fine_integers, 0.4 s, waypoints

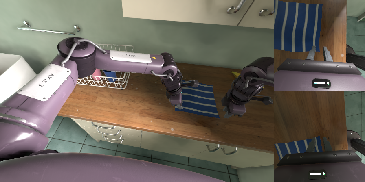R 467 -386 68, -2 -20 -98, -99 12 0, 26. L 476 -159 69, -2 -45 -89, -100 4 0, 27. Camera 129 10 621, 58 11 -81, 18 -98 0
46734,-38575,6807,19872,-22333,1998,2646,47614,-15910,6925,19119,-19966,4608,2674

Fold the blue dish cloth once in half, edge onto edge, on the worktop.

47370,-38242,1816,19936,-22186,1907,2646,47954,-15962,1922,19307,-19814,4582,2674
